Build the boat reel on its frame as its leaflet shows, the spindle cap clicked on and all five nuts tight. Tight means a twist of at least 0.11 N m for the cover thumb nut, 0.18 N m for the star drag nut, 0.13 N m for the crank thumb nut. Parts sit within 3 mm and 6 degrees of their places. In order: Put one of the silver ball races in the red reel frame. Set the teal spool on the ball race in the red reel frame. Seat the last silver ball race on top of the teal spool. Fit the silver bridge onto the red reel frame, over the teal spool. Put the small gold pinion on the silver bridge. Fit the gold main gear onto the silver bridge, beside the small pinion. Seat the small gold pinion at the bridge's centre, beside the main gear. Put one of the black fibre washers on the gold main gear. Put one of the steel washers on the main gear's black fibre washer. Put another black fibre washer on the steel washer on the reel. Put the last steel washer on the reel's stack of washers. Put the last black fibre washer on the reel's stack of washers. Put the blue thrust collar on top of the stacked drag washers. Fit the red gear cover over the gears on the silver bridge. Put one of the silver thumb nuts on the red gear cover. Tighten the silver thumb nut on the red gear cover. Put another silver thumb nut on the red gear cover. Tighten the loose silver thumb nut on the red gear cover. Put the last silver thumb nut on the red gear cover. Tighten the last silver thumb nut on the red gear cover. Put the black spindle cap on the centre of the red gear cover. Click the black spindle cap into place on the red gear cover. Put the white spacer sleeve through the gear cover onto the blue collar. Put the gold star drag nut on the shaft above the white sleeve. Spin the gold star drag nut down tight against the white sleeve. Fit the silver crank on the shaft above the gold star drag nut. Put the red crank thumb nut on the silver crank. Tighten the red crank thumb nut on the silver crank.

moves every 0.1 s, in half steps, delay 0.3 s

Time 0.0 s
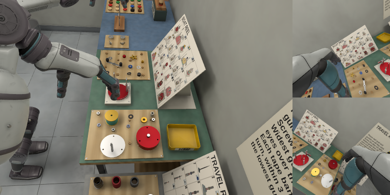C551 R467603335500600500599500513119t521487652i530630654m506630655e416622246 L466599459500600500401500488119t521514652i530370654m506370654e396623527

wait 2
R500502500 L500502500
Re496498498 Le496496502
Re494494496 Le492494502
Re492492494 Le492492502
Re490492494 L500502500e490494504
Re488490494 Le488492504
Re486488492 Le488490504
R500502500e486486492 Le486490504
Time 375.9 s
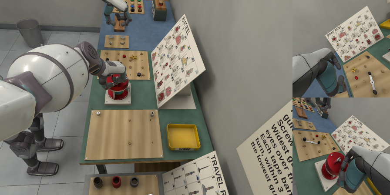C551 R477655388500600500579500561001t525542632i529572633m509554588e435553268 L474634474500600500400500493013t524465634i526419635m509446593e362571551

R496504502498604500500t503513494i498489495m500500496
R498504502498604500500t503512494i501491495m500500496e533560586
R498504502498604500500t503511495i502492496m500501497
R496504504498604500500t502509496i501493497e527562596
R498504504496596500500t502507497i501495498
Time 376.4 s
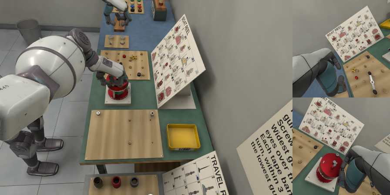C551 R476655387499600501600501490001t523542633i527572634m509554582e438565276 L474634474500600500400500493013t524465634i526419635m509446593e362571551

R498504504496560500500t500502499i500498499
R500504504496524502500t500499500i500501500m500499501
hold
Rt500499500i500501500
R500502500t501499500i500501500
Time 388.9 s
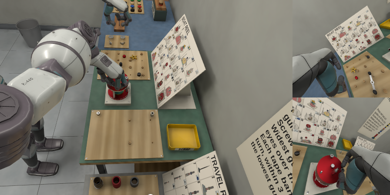C551 R475655388500600500590500456008t523538633i527578635m509554591e441574288 L474634474500600499400500493013t524465634i526419635m509446593e362571551

R502500500502424500500m499500501e475458438
R502500500502430500500
R502498500502456500500i499501501
hold
Ri499500500
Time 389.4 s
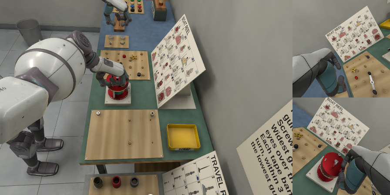C551 R476655388500600499598500519008t524537633i527578635m509555592e437564275 L474634474500600499400500493013t524465634i526419635m509446593e362571551

Rt500502501i500498500
Rt500505501i501495500
Rt500505500i501495500
Rt500501500i501495500
Rt500498500i500495500
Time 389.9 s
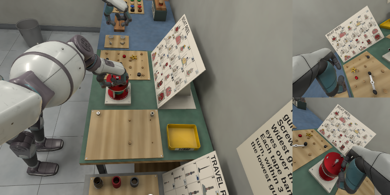C551 R476655388500600500595500532007t524538633i526578635m508555593e435561271 L474634474500600499400500493013t524465634i526419635m509446593e362571551

Rt500497500i500495500
Rt500500499i500499500
R500502500500498500500t501507497i501495497m500500498
Rt501513495i502490494m501499496
Rt502516493i503487492
R500500500500504500500t502515494m500500496
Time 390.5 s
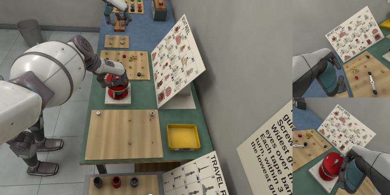C551 R476655388500600500595500532003t524539634i527570636m508555593e435561271 L474634474500600499400500493013t524465634i526419635m509446593e362571551

R498500500500524500500i502486492m500500496
R498502502500544502500m500500496e514522530
R498502502500554502500m500500496
R498502502500556500500e520528544
R498502500500556500500m500500496
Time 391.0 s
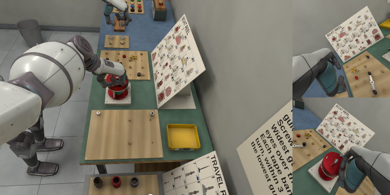C551 R476655388500600500597500526000t524542633i529571636m509554587e435562271 L474634474500600500400500493013t524465634i526419635m509446593e362571551

R498502500498556500500
R498502502498558500500m500500496e516532554
R498504502498554500500t502511495i502489494m500501498
R498504502498534500500t502504498i501496498m500500501
Rt502500500i500500499
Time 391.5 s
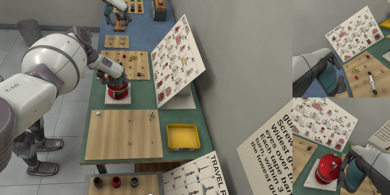C551 R476655388500600501597501477000t523542633i527570636m509554582e440570282 L474634474500600500400500493013t524465634i526419635m509446593e362571551

Rt502499500i500501500
Rt502499500m500500501
Rt502499500i500501500
Rt501497500i499504500m500500503
Rt501497500i499506500m500500506
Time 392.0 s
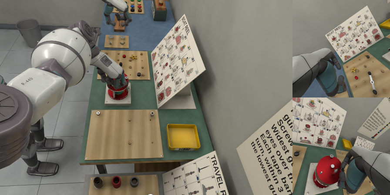C551 R475655388500600501588501453002t522540633i527572636m509554582e441574288 L474634474500600499400500493013t524465634i526419635m509446593e362571551

Rt501499500i499506500m500500508
Rm500500507
R500500500m500500505
hold
hold
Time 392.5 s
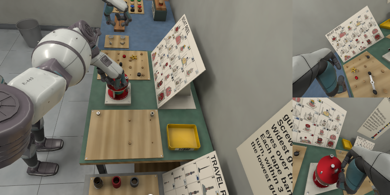C551 R475655388500600500588500453008t524537633i526577635m509554587e441574288 L474634474500600499400500493013t524465634i526419635m509446593e362571551

Ri500499500m500501501
hold
R500502500500496500500
R502502500500470500500
R502502500500442500500e490464452
R504500498500428500500
R502500500500424500500e479456438
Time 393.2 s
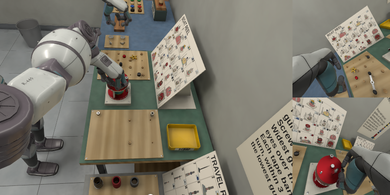C551 R475655388500600500589500454008t524538633i526578635m509554593e441574288 L474634474500600499400500493013t524465634i526419635m509446593e362571551

R502500500502424500500
R502500504502430500500e478460448
R502500500502456500500
R502500500502482500500
hold
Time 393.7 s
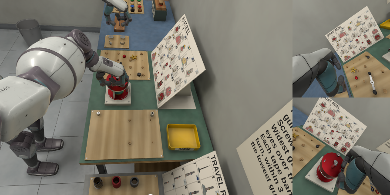C551 R476655388500600499599500513008t524538633i526578635m509555593e437564275 L474634474500600499400500493013t524465634i526419635m509446593e362571551

Rt500501500i500499500
Rt500505500i500495500
hold
Ri501495500
Rt500499500i501495500
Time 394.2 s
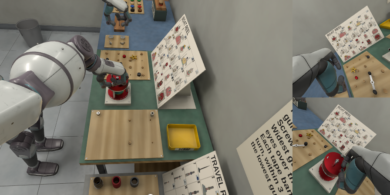C551 R476655388500600500595500532008t524538633i526578635m509555593e435561271 L474634474500600499400500493013t524465634i526419635m509446593e362571551

Ri500499500
Rt501505498i501495498m500500498
Rt502512495i502491495m500499496
R500500500500504500500t502516493i502487493
R498500500500522500500m500500496
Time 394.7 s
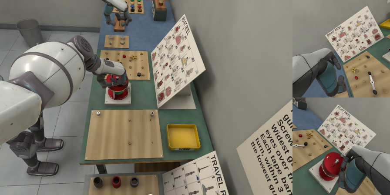C551 R476655388500600500595500532003t524540634i527571635m509555593e435561271 L474634474500600499400500493013t524465634i526419635m509446593e362571551

R498500500500544500500t502515493i502487493m500500496e512524528
R498500500500554500500t503513494i502488494m500500496
R498502500500556500500t504514494i503487493m500500496e518528544
R498502498498556502500t505515494m500500496
R498502500498556502500t505515493m500500496
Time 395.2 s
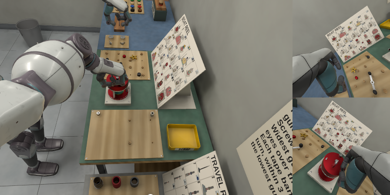C551 R476655388500600500599500517001t522541633i527571635m509554587e436564273 L474634474500600500400500493013t524465634i526419635m509446593e362571551

R498502502498556500500m500500496e518532552
R498502500498554500500
R498502500498534502500m500501498
hold
hold
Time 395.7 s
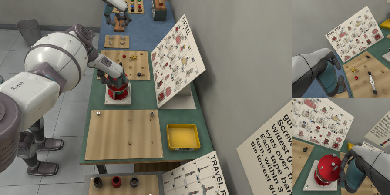C551 R476655388501600501594500467000t522542633i529571635m509554581e440572284 L474634474500600500400500493013t524465634i526419635m509446593e362571551

hold
Rt504511495i500489494
Rt502504498i500496498
R498502500500502500500t500499500i501500500
Ri501501500
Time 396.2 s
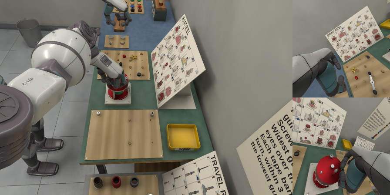C551 R475655388500600500588500453001t521542633i529571635m509555579e441575288 L474634474500600500400500493013t524465634i526419635m509446593e362571551

Rt500499500
R500502500i500501500
Rt502496500i499506500m500499505
Ri498507500m500499508
Rt502497500m500498509
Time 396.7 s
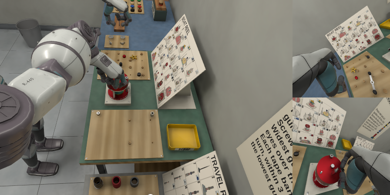C551 R475655388500600500588500453003t521540633i529573635m509555579e441575289 L474634474500600499400500493013t524465634i526419635m509446593e362571551

Rt502499500i498504500m500500508
Rm500501506
Ri498500500
L500500498t500498500i500502500
L498498488t500498499i500502499
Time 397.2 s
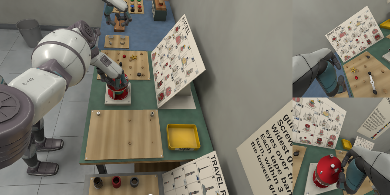C551 R475655388500600500588500453009t524537633i527580635m509553590e441575289 L474634474500600499400500493013t524465634i526419635m509446593e362571551

R500498500 L496492474t501495498i501505498m500500497e514500496
R500488500 L494486448500502500500t500500499i500501500m499500500
R502474496500498500500 L491480426t500498499i500503499m500500499
R508456476500490500500e496462468 L489476406500502500500t500501501i500498501m500500502
R514444452500482500500e483446438 L487474398i500498501
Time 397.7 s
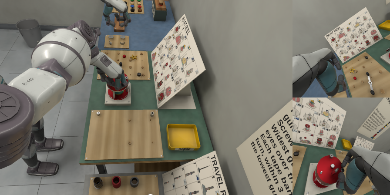C551 R475655388500600500588500453010t524537633i526579635m509555592e441575288 L474633471500600499400500493008t524462632i526422634m509446591e364571551

R519442428500474500500e465440406 L483478392502502500500t500501501
R523454408500468502500e447442388 L483486392502504500500
R527470396500464502500e431450381 L485494390
R529484394502464500500e419458385 L487498392500502502500
R527496396502466500500e415468395 L485500392500502502500
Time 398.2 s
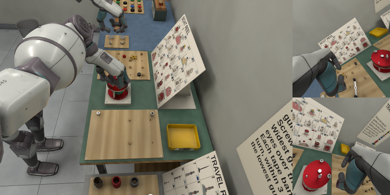C551 R478643377501600499594499466010t524537633i526579635m509555592e438565277 L470627445501600499400501495009t524463633i526420635m509446593e378578543

R527498402502468500500e419472411 L485498392
R523500416500474500500e431478431 L483500392500502500500
R517502432500480500500e444484448 L485502394
R512500456502486500500e462488466 L487512396500502500500
R508500474502490500500 L485528400502504500500e553534416
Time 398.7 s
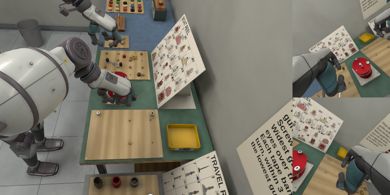C551 R486640350500600499600500497010t524537633i526579635m509555592e419554249 L466627417500600499400500497010t524463633i526420636m509446593e397589526

R504502488 L485550410e537540426
L489566424500502500500e519542436
L489586436e504548448
R500500500 L492590444498502500500e496548456
L492592448498504498500e492546458
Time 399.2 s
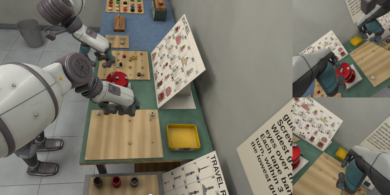C551 R488640342500600500600500507010t524537633i526579635m509555592e410551241 L463634391500600500400500499010t524463633i526420636m509446593e412598504

L492594450e490546458
L492590450e488544458
L494584454500502500500e488538458
L494572460e490532466
L494556470498502498500e492524474
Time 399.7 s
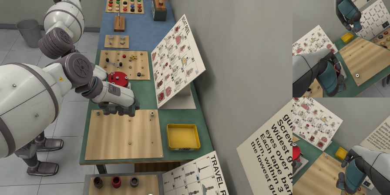C551 R488640342500600500600500507010t524537633i526579635m509555592e410551241 L460658376500600500400500501010t524463633i526420636m509446593e412610491

L496538482
L500522488
L500510494
hold
hold
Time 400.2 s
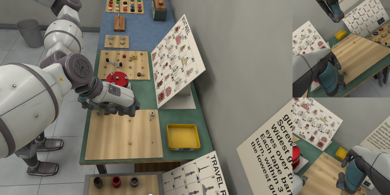C551 R488640342500600500600500507010t524537633i526579635m509555592e410551241 L459673367500600500400500502010t524463633i526420636m509446593e410618483

hold
L504510500
L506520500
L508528500
L508530500
L504526500502500500500
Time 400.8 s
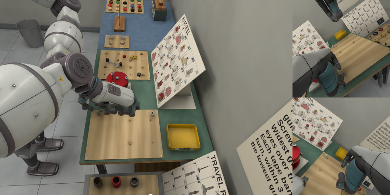C551 R488640342500600500600500507010t524537633i526579635m509555592e410551241 L459674367500600499400500502010t524463633i526420636m509446593e409619482

L500518500
L500510500500500500500
hold
hold
Lt500498500i500502500
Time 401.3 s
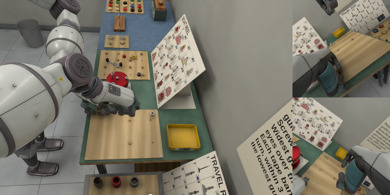C551 R488640342500600500600500507010t524537633i526579635m509555592e410551241 L461681366500600500400500502010t524463633i526420636m509446593e408621480

Lt500495500i500505500
Lt500495500
Li500504500
Lt500498500i500504501
Lt500501499i500501500
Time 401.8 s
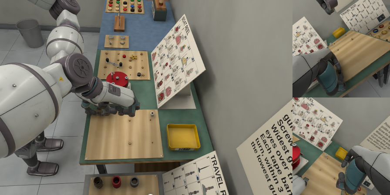C551 R488640342500600500600500507010t524537633i526579635m509555592e410551241 L461681366500600500400500502005t524460633i526423635m509446593e407621481

Lt500499498i500502499m500500497
Lt501497498i501504498m500501496
Li501503498
Lt501495499i501504499m500500496
Lm500500496
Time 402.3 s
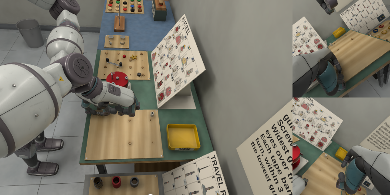C551 R488640342500600500600500507010t524537633i526579635m509555592e410551241 L461681366500600500400500502004t524460633i527425635m509446592e407621481

Li500504499m500500496
Li500505499m500500496
R500500498 L500498500t500497499i500503499m500500496
R498498490 L500488500t500499500i500502500e508490502
R494492480 L500474502m500499498
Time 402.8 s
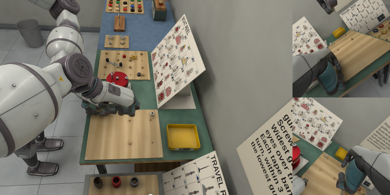C551 R488640342500600500600500507010t524537633i526579635m509555592e410551241 L461681367500600500400500502001t525458633i527426635m509446585e407621481

R490484458 L502454504500492500500m500499500
R485480440 L502440510500484500500t500498499m500499501
R483474422 L506422514500474500500e516490490
R481470412 L508412520500466500500t500497498i501503498e522486482
R479468408 L508406522502462502500t500496499i501504498m500500499e522488476
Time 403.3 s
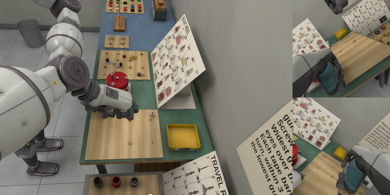C551 R487638335500600500600500506010t524537633i526579635m509555592e405550238 L461675367500600500400500498003t524459633i527426636m509445582e409619481

R479470412 L508408522502462502500m500500498e522490470
R483476430 L506422518502468500500t501496499i501504498m500499497e522490472
R490484448 L506438514502474500500t501495498i501505498
R492486460 L506446512502478502500e534468484
R494486462 L508450518502478502500m500500499e566412505
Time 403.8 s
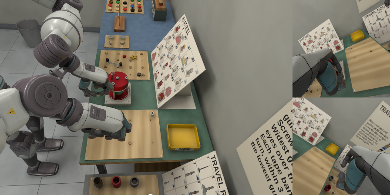C551 R482630313500600500600500507010t524537633i526579635m509555592e385546225 L463651373500600499405500468002t524458633i527427635m509445581e413617477

R494486464 L512456530502476500500e578372523
R494490468 L514464540502474500500e568370527
R494490474 L518474554502470502500e544394532
R494494482 L525488576502466502500e520422544
R498496488 L531498590500464502500e504444550
